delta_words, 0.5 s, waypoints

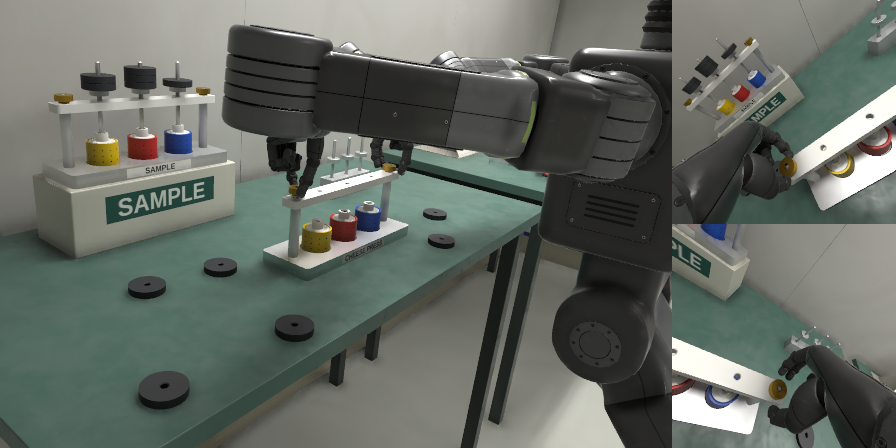R 139 276 1132, 0 100 1, -65 -1 76, 46, tips 15 16 124, 23 77 125, 7 78 125, -10 40 66, -21 39 59. L -42 268 901, 0 100 0, 78 0 -63, 9, tips 5 -30 124, 24 -62 126, 7 -45 69, -10 -42 61, -21 -41 55. Base. Camera 1272, 3 35 94, 100 -9 0

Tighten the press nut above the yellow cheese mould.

R near 1 tipaway 0 close 1t500500500i500500500m500501500r500500500l501500500 L down 1 tipaway 0 close 3t492498500i507501500m500500499r500500499l500500500 B500500500
